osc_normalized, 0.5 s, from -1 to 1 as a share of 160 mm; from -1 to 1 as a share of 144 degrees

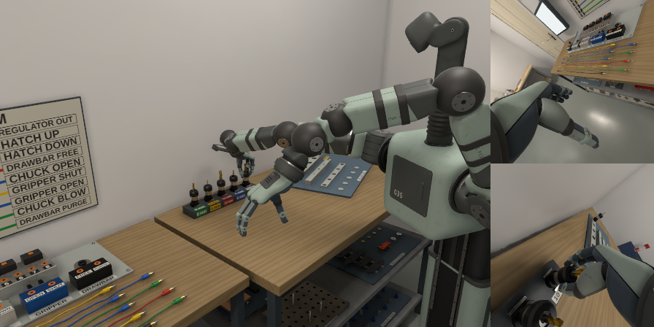R 344 -714 945, -1 1 -100, -88 -48 1, 28, tips 7 18 105, 22 58 106, 5 60 106, -9 36 47. L 570 72 1155, 0 0 -100, -100 0 0, 81, tips 13 10 103, 18 -89 104, 3 -89 105, -11 -90 102. Base. Camera 848 796 1579, -30 -89 -35, -94 33 -3

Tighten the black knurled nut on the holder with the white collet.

[0.000, 0.000, 0.000, 0.000, 0.000, 0.000, -0.10, 0.022, -0.061, -0.002, -0.003, 0.057, -0.001, 0.001, 0.053, -0.001, 0.000, -0.006, 0.022, 0.000, 0.000, 0.000, 0.000, 0.000, 0.000, -1.00, 0.000, 0.000, 0.000, 0.000, 0.000, 0.000, 0.000, 0.000, 0.000, 0.000, 0.000, 0.000, 0.000, 0.000, 0.000]
